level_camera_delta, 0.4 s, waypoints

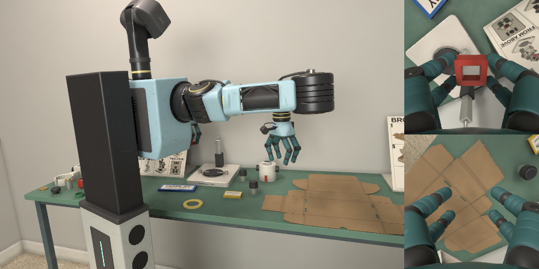R 260 302 961, 0 100 0, -50 0 86, 50, tips 19 -33 131, 19 33 131, -19 33 131, -19 -32 131. L -77 298 1310, -1 100 -1, -59 0 81, 37, tips 19 26 130, 19 -27 131, -19 -27 131, -19 26 131. Base. Camera 1262, -1 20 98, 100 7 0

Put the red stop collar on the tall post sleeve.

R500500500500500500499t500500500i500500500m500500500r500499500 L619468573500442500485t500488497i500519494m500520493r500480494 B500500500
